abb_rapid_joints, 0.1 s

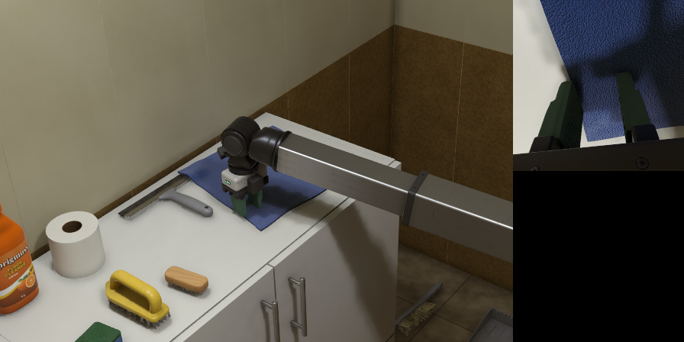R joints 32 98 245 274 0 -98 21, 825 -562 21, -1 0 -100, -81 -59 0, 34. Camera 861 1042 1165, -3 -84 -55, -99 8 -6
MoveAbsJ [32.4,97.9,245.2,273.8,-0.1,-98.2,21.4], vmax, fine, tool0;
g_MoveTo 34.1;

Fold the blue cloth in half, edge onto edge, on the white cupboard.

MoveAbsJ [32.4,97.6,244.7,273.1,-0.1,-97.9,21.4], vmax, fine, tool0;
